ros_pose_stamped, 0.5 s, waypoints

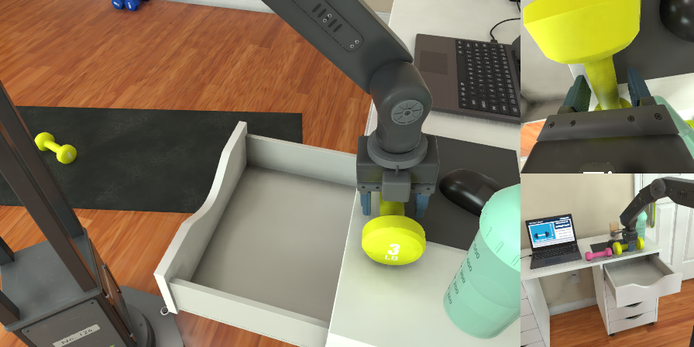R 523 -311 158, 16 -7 -98, 76 -63 17, 60. Camera 192 -555 596, 31 63 -72, 89 -46 -2
pose: {position: {x: 0.5233, y: -0.3113, z: 0.1579}, orientation: {x: 0.900, y: 0.427, z: 0.056, w: 0.067}}
gripper: {position: 0.0597}

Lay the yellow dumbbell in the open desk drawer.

pose: {position: {x: 0.5232, y: -0.3113, z: 0.1579}, orientation: {x: 0.901, y: 0.424, z: 0.056, w: 0.067}}
gripper: {position: 0.0110}
